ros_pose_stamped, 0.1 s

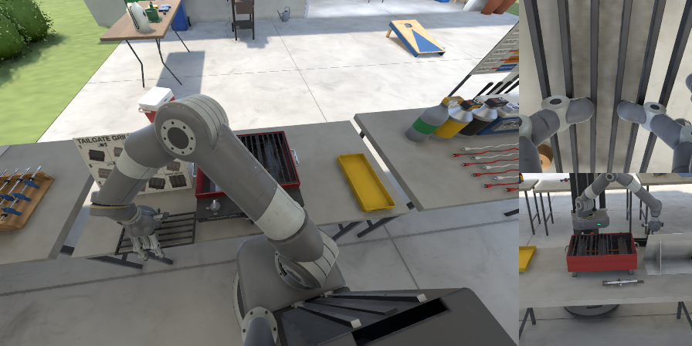R 328 493 41, 0 0 -100, -99 13 0, 24, tips 0 -24 160, 30 95 176, 0 23 162, -30 96 176. Base. Head -15 55. Camera 10 139 774, 55 -15 -82, -26 -97 0
pose: {position: {x: 0.3275, y: 0.4930, z: 0.0406}, orientation: {x: 0.659, y: -0.752, z: 0.001, w: 0.000}}
gripper: {position: 0.0237}
thumb: {thumb_x: 0.0000, thumb_y: -0.0245, thumb_z: 0.1600}
index: {index_x: 0.0303, index_y: 0.0952, index_z: 0.1760}
middle: {middle_x: 0.0000, middle_y: 0.0225, middle_z: 0.1623}
ring: {ring_x: -0.0303, ring_y: 0.0957, ring_z: 0.1758}
base: {forward: 0.0000, left: 0.0000, turn_left: 0.000}
head: {pan: -0.263, tilt: 0.960}

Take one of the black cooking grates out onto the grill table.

pose: {position: {x: 0.3292, y: 0.4918, z: 0.0254}, orientation: {x: 0.659, y: -0.752, z: 0.000, w: -0.001}}
gripper: {position: 0.0088}
thumb: {thumb_x: 0.0000, thumb_y: -0.0005, thumb_z: 0.1439}
index: {index_x: 0.0303, index_y: 0.0953, index_z: 0.1759}
middle: {middle_x: 0.0000, middle_y: -0.0135, middle_z: 0.1363}
ring: {ring_x: -0.0303, ring_y: 0.0959, ring_z: 0.1757}
head: {pan: -0.265, tilt: 0.959}
